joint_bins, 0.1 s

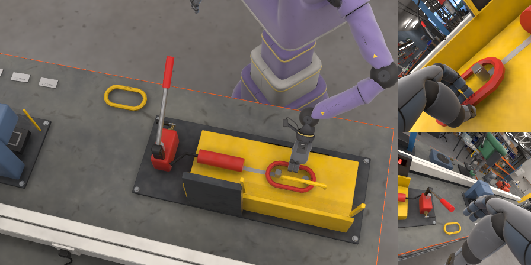R joints 117 4 -86 96 -100 95 -89, 410 60 1452, 0 0 -100, 100 0 0, 83, tips 17 -11 104, 26 92 107, 7 92 107. L joints -6 66 -29 95 2 -51 98, 372 556 998, 12 11 -99, -70 -70 -16, 12, tips 17 -25 105, 26 -52 107, 7 -52 107. Torso joints 604. Camera 923 1080 2916, -15 -39 -91, -86 51 -7

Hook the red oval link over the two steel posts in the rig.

128 128 128 128 128 128 128 255 128 128 128 128 128 128 128 128 128 130 127 127 126 131 129 125 0 128 128 128 128 128 128 128 128 128 128
